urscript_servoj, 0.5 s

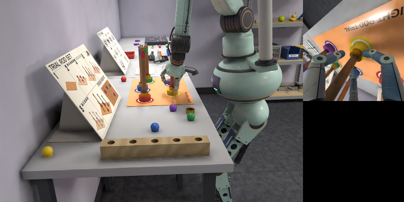R joints -38 33 129 -52 43 47, 294 98 54, 9 -54 -84, 78 56 -28, 50, tips 0 -33 146, 29 17 146, -28 16 146. Torso joints 285. Base. Camera 391 1320 433, 1 -94 -35, -100 1 -4
servoj([-0.6595, 0.5837, 2.2455, -0.9114, 0.7586, 0.8143])
rq_move(166)
set_thumb([0.000, -0.033, 0.146])
set_index([0.029, 0.017, 0.146])
set_middle([-0.028, 0.016, 0.146])
set_torso([0.285])
set_base([0.000, 0.000, 0.0000])

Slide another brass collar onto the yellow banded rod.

servoj([-0.7322, 0.5362, 2.2097, -0.7973, 0.8326, 0.7494])
rq_move(163)
set_thumb([0.000, -0.032, 0.146])
set_index([0.030, 0.017, 0.146])
set_base([0.000, 0.000, -0.0001])
